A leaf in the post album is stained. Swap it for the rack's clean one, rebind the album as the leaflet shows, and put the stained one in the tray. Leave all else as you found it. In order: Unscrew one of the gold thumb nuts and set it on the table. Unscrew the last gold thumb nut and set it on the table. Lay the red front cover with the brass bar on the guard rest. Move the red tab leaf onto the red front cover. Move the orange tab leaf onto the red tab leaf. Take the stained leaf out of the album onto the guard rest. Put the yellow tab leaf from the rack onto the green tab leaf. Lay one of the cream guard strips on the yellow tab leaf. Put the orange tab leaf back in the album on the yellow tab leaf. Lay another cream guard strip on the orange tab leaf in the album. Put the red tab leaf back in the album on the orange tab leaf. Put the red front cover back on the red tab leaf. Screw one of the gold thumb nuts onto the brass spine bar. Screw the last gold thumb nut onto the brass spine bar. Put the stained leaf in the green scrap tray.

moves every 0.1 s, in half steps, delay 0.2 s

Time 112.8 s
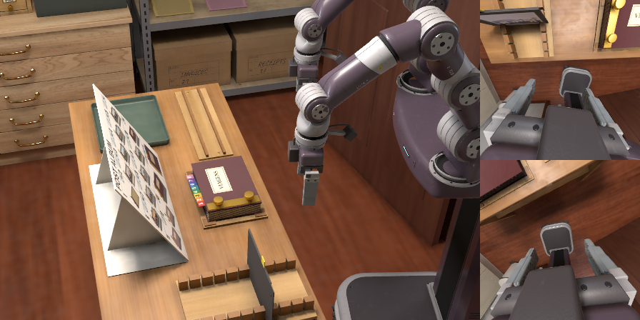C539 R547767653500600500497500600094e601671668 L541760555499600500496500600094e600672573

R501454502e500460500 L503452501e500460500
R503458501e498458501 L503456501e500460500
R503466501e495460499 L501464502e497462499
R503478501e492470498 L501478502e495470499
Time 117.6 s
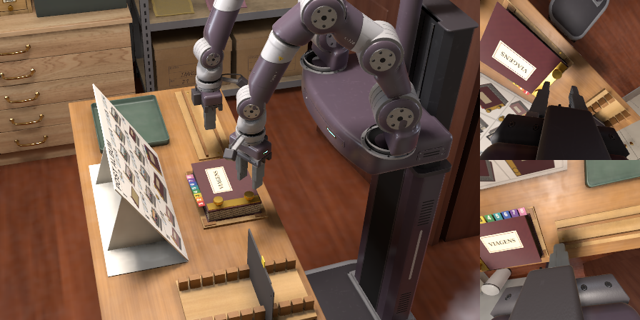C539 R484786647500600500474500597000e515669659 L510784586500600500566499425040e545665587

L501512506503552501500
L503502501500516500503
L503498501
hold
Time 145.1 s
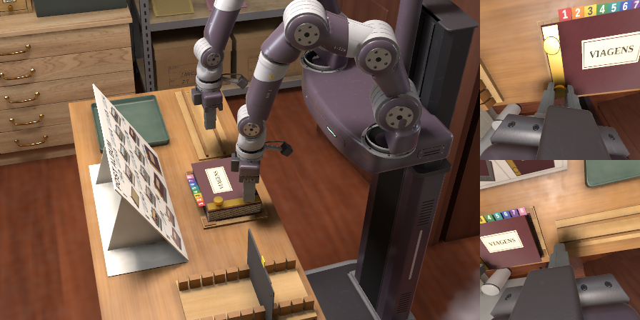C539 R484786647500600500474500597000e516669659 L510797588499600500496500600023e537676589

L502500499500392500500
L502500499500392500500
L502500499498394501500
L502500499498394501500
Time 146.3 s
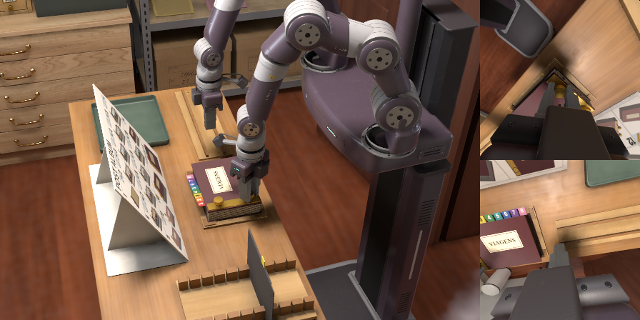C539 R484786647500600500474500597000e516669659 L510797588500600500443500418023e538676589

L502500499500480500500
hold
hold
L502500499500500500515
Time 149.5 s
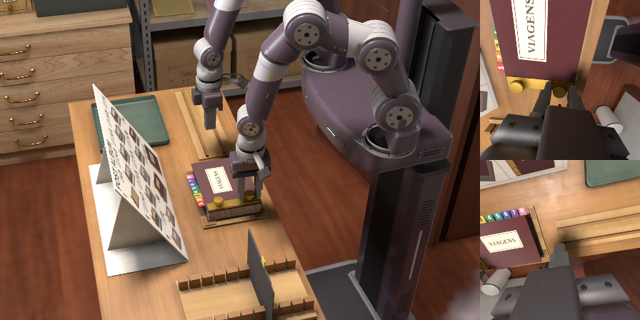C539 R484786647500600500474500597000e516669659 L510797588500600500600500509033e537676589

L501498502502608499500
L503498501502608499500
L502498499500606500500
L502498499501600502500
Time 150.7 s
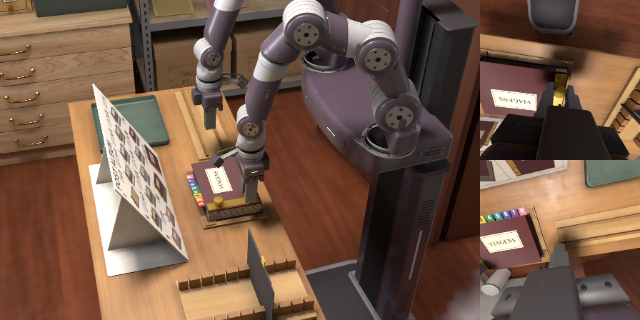C539 R484786647500600500474500597000e516669659 L510797588500600500523500403024e537676589

L503498501500456500500
L503498501500416500492
L503498501500400500500
L503498501498400501500
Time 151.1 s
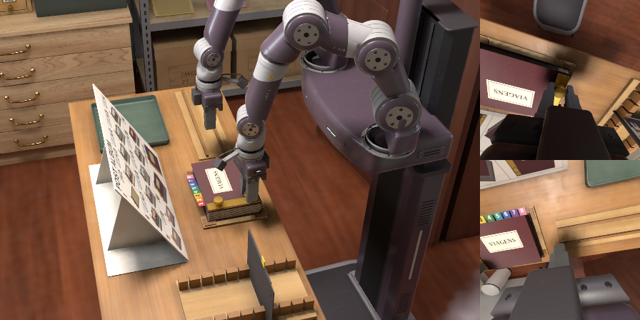C539 R484786647500600500474500597000e516669659 L510797588500600500546500411023e537676589

L503498501498398501500
L503498501500396500500
L503498501500396500500
L503498501500398500500
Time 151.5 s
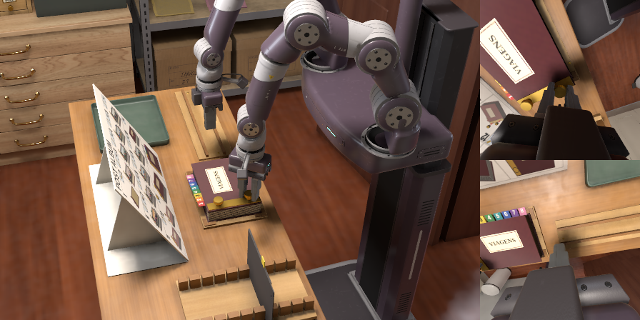C539 R484786647500600500474500597000e516669659 L510797588500600500595500470023e537676589

L503498501500398500500
L503498501500398500500
L500498500500396500500
L500498500498398501500
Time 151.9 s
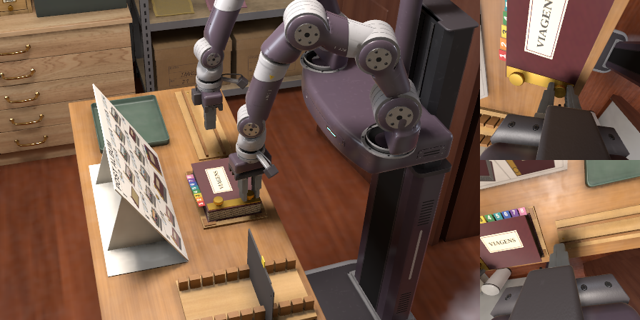C539 R484786647500600500474500597000e516669659 L510797588500600500588500547023e538676589

L503498501498398501500
L503498501500404500500
L502498499500442500500
L502498499500480500500
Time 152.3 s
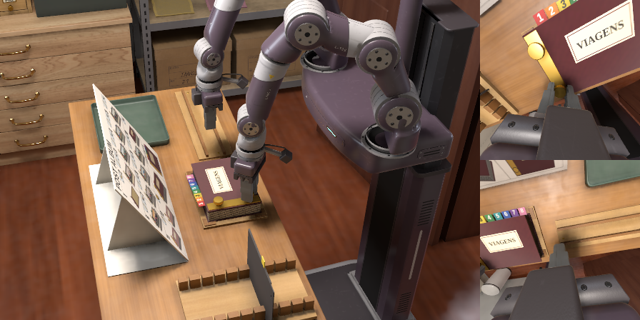C539 R484786647500600500474500597000e516669659 L510797588500600499529501596023e538676589

L503496501
L503494501
hold
L500496500
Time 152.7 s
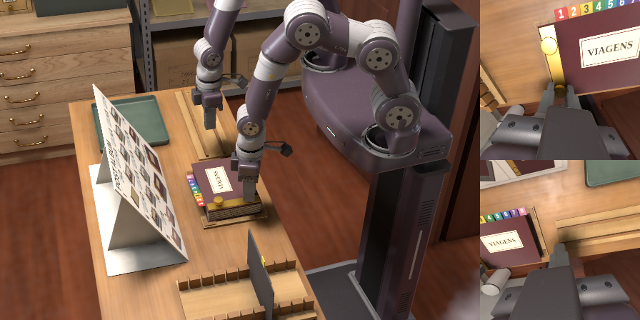C539 R484786647500600500474500597000e516669659 L510797588500600500511500599023e538676589

hold
hold
L502490499500496500500
L502482496500490500500
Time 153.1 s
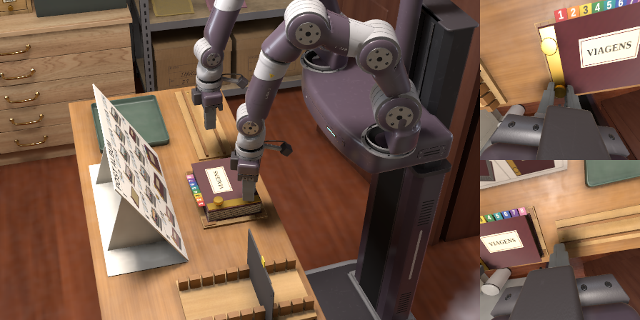C539 R484786647500600500474500597000e516669659 L510796588500600500512500599023e538676589

L498484488500488500500
L493490476500488500500
L486494460500490500500
L482498444500490500500
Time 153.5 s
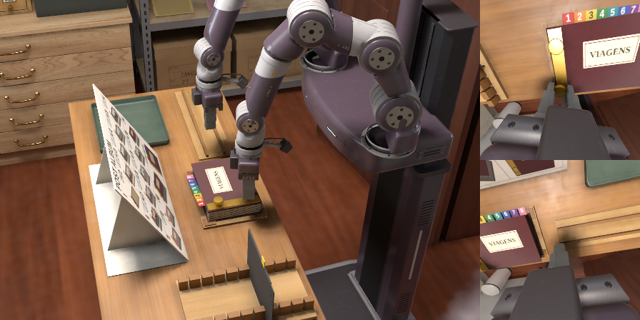C539 R484786647500600500474500597000e516669659 L509794586500600500504500600023e539674588

L478500434498488501500
L477498432498488501500
L480502440498490501500
L484510452498490501500
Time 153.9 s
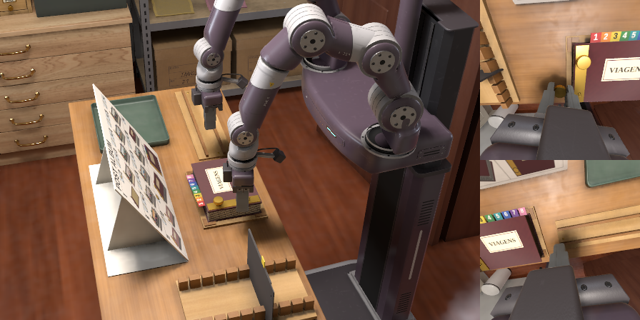C539 R484786647500600500474500597000e516669659 L505793575500600500497500600023e538675581

L488522468498490501500
L493534479498490501500
L496546489498488501500
L500552496501488502500
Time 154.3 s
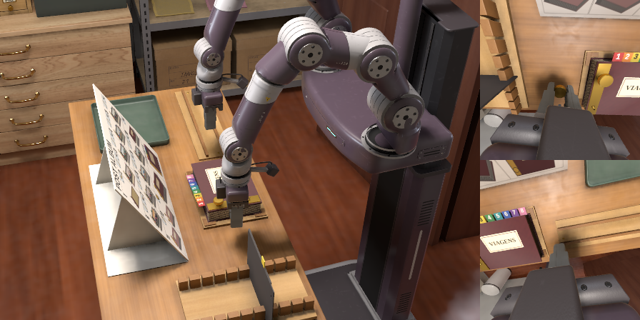C539 R484786647500600500474500597000e516669659 L501797564500600500488500599023e535679574

L502544499501490502500
L503532501498490501500
L503522501498488501500
L501516502500490500500
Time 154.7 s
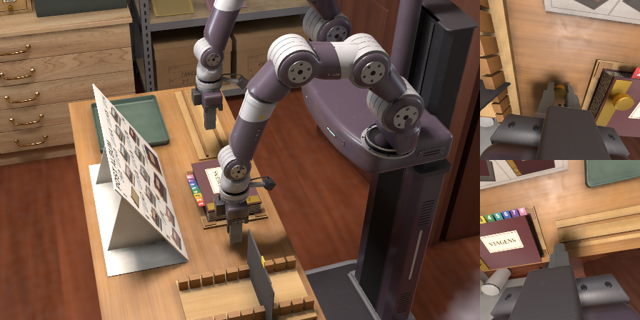C539 R484786647500600500474500597000e516669659 L501807562500600500480500598023e531688571

L501506502500494500500
hold
L503498501
hold
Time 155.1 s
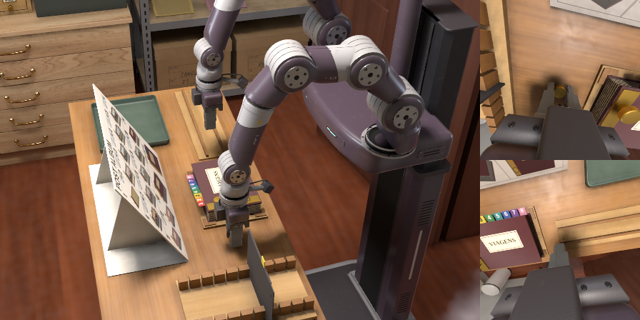C539 R484786647500600500474500597000e516669659 L500811562500600500473500596023e529691571

L503498501500500500515
hold
hold
hold
L503496501500508500500
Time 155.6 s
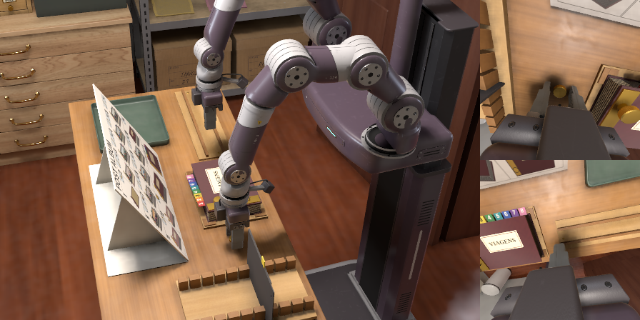C539 R484786647500600500474500597000e516669659 L501811563500600500473500596038e529691571

L503488501501544502500
L501476502501582502500
L500464500500598500500
L500456500500600500500
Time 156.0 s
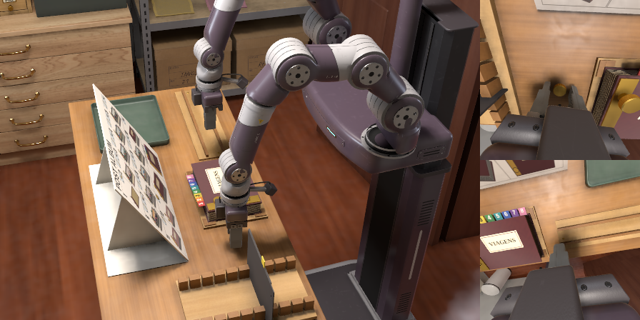C539 R484786647500600500474500597000e516669659 L501809563499600500497500600038e530690571

L501450502500600500500
L500446504500602500500
L499448510499600498500
L495454515499600498500
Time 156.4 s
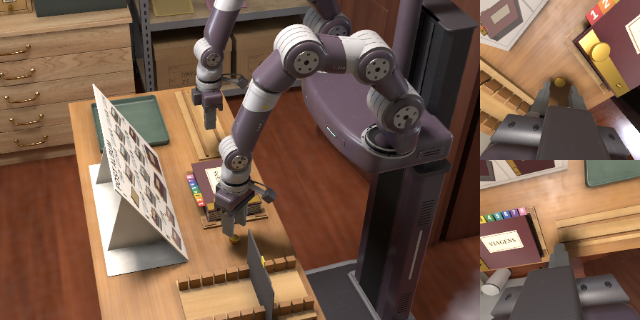C539 R484786647500600500474500597000e516669659 L500801563499600500560501580038e533683572

L490464522500600500500
L485476534502600499500
L481486543501600497500
L478492550500600500500
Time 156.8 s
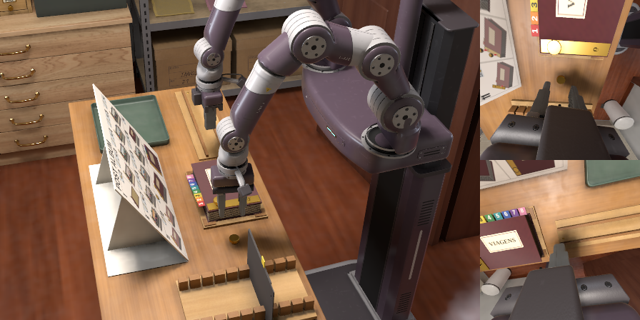C539 R484786647500600500474500597000e516669659 L498790567499600500600501504038e537676576

L477496552501602502500
L478498550502600499500
L482498540502600499500
L488498528503594501500
